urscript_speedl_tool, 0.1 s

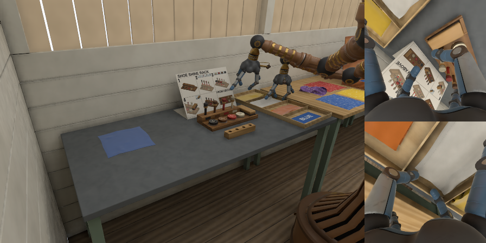R 734 606 1720, 0 100 0, -49 0 87, 51, tips 0 -34 179, 146 0 157, -4 37 180, -146 0 158. L 408 450 1513, -11 98 18, 64 21 -74, 48, tips 0 34 179, 146 0 157, 0 -33 179, -144 0 160. Base. Camera 640, -1 42 91, 100 1 0

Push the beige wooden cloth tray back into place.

speedl(in_tool([0.016, -0.003, -0.101, 0.00, 0.00, 0.00]), a=5) # right
rq_move(189) # right
set_thumb([0.000, 0.000, 0.000]) # right
set_index([0.000, 0.000, 0.000]) # right
set_middle([0.016, -0.010, -0.006]) # right
set_ring([0.000, 0.000, 0.000]) # right
speedl(in_tool([0.000, 0.000, 0.000, 0.00, 0.00, 0.00]), a=5) # left
rq_move(192) # left
set_thumb([0.000, 0.000, 0.000]) # left
set_index([0.000, 0.000, 0.000]) # left
set_middle([0.000, 0.000, 0.000]) # left
set_ring([0.000, 0.000, 0.000]) # left
set_base([0.000, 0.000, 0.00])
